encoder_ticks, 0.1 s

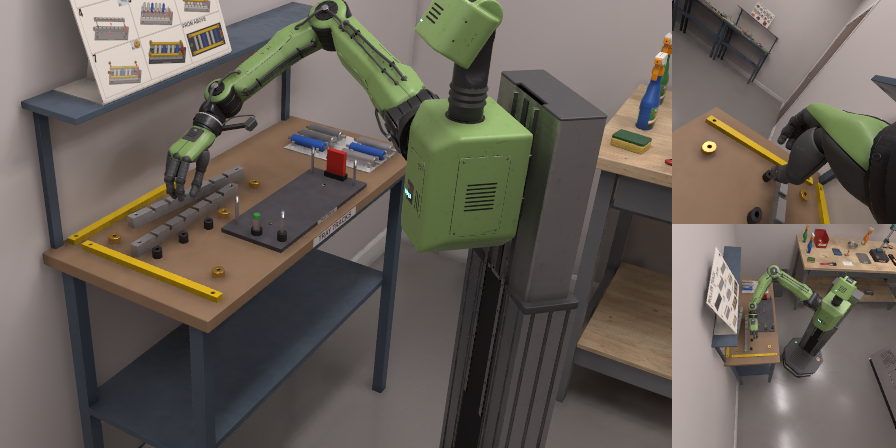R joints -30 113 101 27 87, 503 -342 141, 20 19 -96, 68 68 27, 35, tips 15 21 125, 24 72 125, 6 72 125, -10 40 66. Torso joints 669. Base. Camera 641 1253 964, -25 -84 -49, -97 26 5
1708,3338,3194,2353,3042,35,15,21,125,24,72,125,6,72,125,-10,40,66,669,0,0,2048

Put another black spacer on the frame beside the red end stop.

1712,3341,3189,2363,3047,35,15,21,125,24,72,125,6,72,125,-10,40,66,642,0,0,2048
